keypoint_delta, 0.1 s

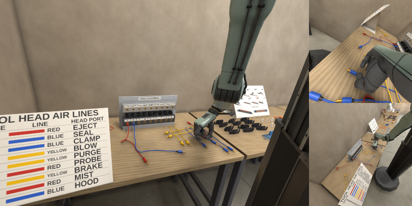R 317 456 708, 4 99 -16, -96 0 -27, 9, tips 22 36 129, 24 77 131, 8 52 89, -13 48 80. Base. Camera 491, 2 32 95, 100 -6 0

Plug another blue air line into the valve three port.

R500501500504500502496500499t500500500i500500500m500500500r500500500
